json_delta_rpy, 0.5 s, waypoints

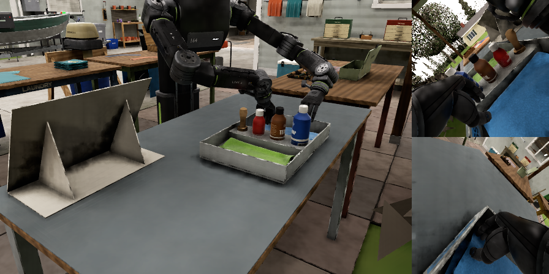R 405 78 829, 5 -14 -99, -37 92 -15, 23, tips 13 21 104, 17 57 105, 3 58 105, -10 59 102, -23 60 92. L 603 89 890, 5 -21 -98, -22 95 -21, 27, tips 12 -20 104, 18 -58 105, 3 -59 105, -11 -59 102, -23 -60 92. Base. Camera 1243 -851 1260, -74 56 -37, 61 79 0

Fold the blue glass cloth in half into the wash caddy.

{"right": {"position": {"x": 0.2, "y": -1.0, "z": 1.2}, "grip": 0.31, "thumb": {"thumb_x": 0.2, "thumb_y": -0.7, "thumb_z": -0.2}, "index": {"index_x": 1.0, "index_y": 1.0, "index_z": 0.0}, "middle": {"middle_x": 0.0, "middle_y": 0.0, "middle_z": 1.0}, "ring": {"ring_x": 0.0, "ring_y": -0.1, "ring_z": 0.0}, "little": {"little_x": 0.1, "little_y": 0.7, "little_z": -0.2}}, "left": {"position": {"x": -1.2, "y": 1.7, "z": 1.0}, "rotation": {"roll": -0.1, "pitch": 0.2, "yaw": -0.1}, "thumb": {"thumb_x": 0.5, "thumb_y": -0.2, "thumb_z": 0.2}, "index": {"index_x": 0.0, "index_y": -0.1, "index_z": 0.0}, "middle": {"middle_x": 0.0, "middle_y": 0.2, "middle_z": -0.1}, "ring": {"ring_x": 0.0, "ring_y": -0.2, "ring_z": 0.0}, "little": {"little_x": 0.0, "little_y": -0.2, "little_z": 0.0}}, "base": {"forward": -0.2, "left": 0.0, "turn_left": 0.0}}
